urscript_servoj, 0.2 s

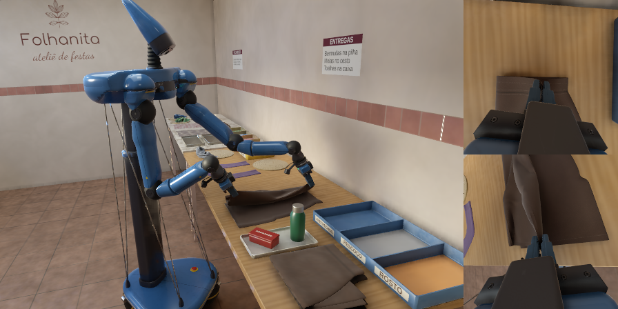R joints -1 -2 126 34 -102 -15, 447 -90 119, 26 55 -79, 54 -77 -35, 9. L joints -4 46 50 -13 -73 30, 772 214 80, 40 18 -90, 42 -91 0, 8. Torso joints 652. Base. Camera 918 -1449 720, -32 91 -28, 95 32 -4
servoj([-0.0098, -0.0415, 2.1924, 0.5958, -1.7799, -0.2558]) # right
rq_move(231) # right
servoj([-0.0695, 0.7953, 0.8688, -0.2214, -1.2688, 0.5281]) # left
rq_move(233) # left
set_torso([0.652])
set_base([0.000, 0.000, 0.0000])

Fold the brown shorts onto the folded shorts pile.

servoj([0.0156, -0.0320, 2.1692, 0.6203, -1.7851, -0.2676]) # right
rq_move(239) # right
servoj([-0.0694, 0.7938, 0.8664, -0.2226, -1.2627, 0.5299]) # left
rq_move(236) # left
set_base([0.000, 0.000, 0.0001])
